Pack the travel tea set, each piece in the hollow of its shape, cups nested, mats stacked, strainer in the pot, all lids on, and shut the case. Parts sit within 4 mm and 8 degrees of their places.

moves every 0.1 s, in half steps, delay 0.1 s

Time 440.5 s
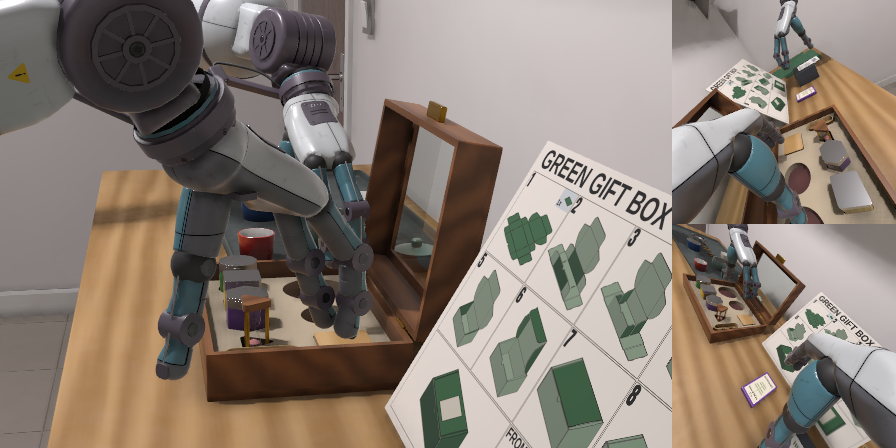C515 R489563417500600500574500567119t521486652i530630654m506630655e368534363 L497576526502600493457507590112t521508654i530376655m506374655e419513641

L482496596503480503500t500495500i500507500m500507500e446480570
L481498598503480503500t500493500i500509500m500508500
L481496598503482503500t500495500i500503500m500509500e443480562
L481498598503482503500t500494500i500503500m500505500
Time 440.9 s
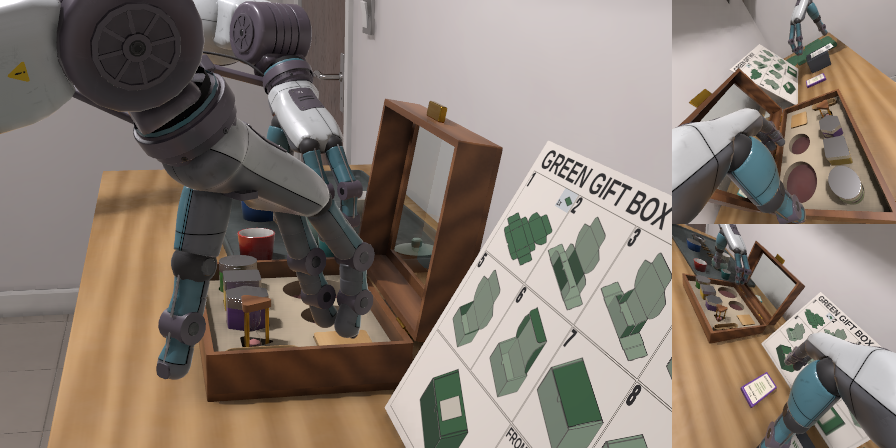C515 R489563416500600500574500567119t521486652i530630654m506630655e368534363 L493575547502600495444505583097t521501654i529385655m506382655e408509656

L484494597503480503500t500493500i500505500m500505500e440484556
L484498597503480503500t500491500i500509500m500505500
L489498597504482501500t500492500i500508500m500505500e443492546
L500502596503482503500t500498500i500503500m500505500
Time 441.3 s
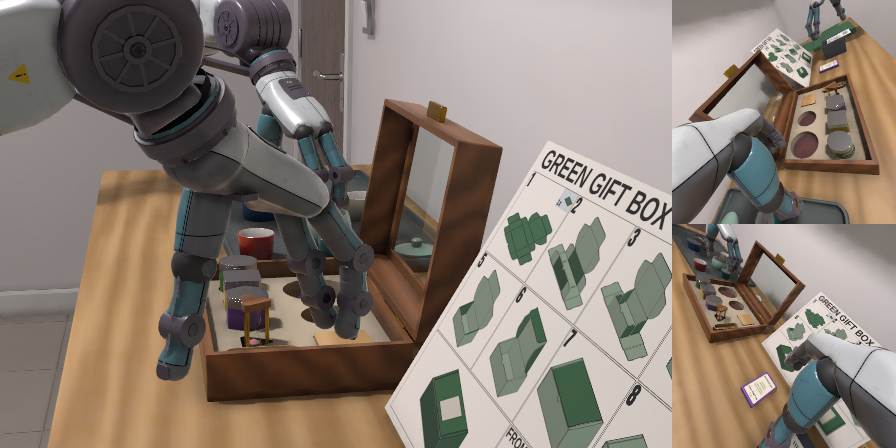C515 R489563416500600500574500567119t521486652i530630654m506630655e368534363 L489575568502600497432503574081t522492654i529392655m506390655e395506669

L512500593502484501500t500499500i500502500m500505500e458506535
L522500594502484501500t500499500m500501500
L527504593502484501500t500503500i501499500m499500500e472508523
L529506595500484500500t500500499i501501500m500501500
